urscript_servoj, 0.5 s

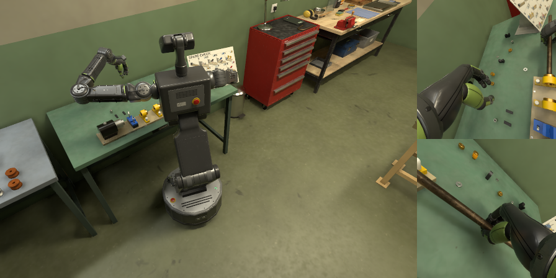R joints 55 39 -85 127 25 -77 67, 385 -56 890, 0 0 -100, 93 38 0, 0, tips 16 41 123, 21 51 125, 4 44 123, -12 46 121, -27 58 108. L joints 136 85 -113 120 101 -71 7, 399 318 1155, 0 0 -100, -87 50 0, 26, tips 15 -26 124, 24 -67 125, 6 -67 125, -10 -40 66, -21 -39 59. Torso joints 471. Base. Camera -1131 228 1980, 67 -22 -71, -31 -95 0
servoj([0.9658, 0.6750, -1.4759, 2.2153, 0.4321, -1.3406, 1.1723]) # right
rq_move(255) # right
set_thumb([0.016, 0.041, 0.123]) # right
set_index([0.021, 0.051, 0.125]) # right
set_middle([0.004, 0.044, 0.123]) # right
set_ring([-0.012, 0.046, 0.121]) # right
set_little([-0.027, 0.058, 0.108]) # right
servoj([2.3692, 1.4780, -1.9695, 2.0918, 1.7596, -1.2316, 0.1228]) # left
rq_move(186) # left
set_thumb([0.015, -0.026, 0.124]) # left
set_index([0.024, -0.067, 0.125]) # left
set_middle([0.006, -0.067, 0.125]) # left
set_ring([-0.010, -0.040, 0.066]) # left
set_little([-0.021, -0.039, 0.059]) # left
set_torso([0.471])
set_base([0.000, 0.000, 0.0000])

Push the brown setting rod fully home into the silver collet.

servoj([0.9623, 0.6347, -1.4789, 2.2208, 0.4130, -1.3848, 1.1904]) # right
set_thumb([0.016, 0.062, 0.114]) # right
set_index([0.019, 0.035, 0.117]) # right
set_middle([0.005, 0.041, 0.120]) # right
set_ring([-0.012, 0.043, 0.120]) # right
set_little([-0.026, 0.055, 0.108]) # right
servoj([2.3695, 1.4788, -1.9692, 2.0930, 1.7593, -1.2320, 0.1233]) # left
rq_move(185) # left
set_thumb([0.014, -0.026, 0.124]) # left
set_index([0.024, -0.067, 0.126]) # left
set_middle([0.007, -0.067, 0.125]) # left
set_base([0.000, 0.000, 0.0001])
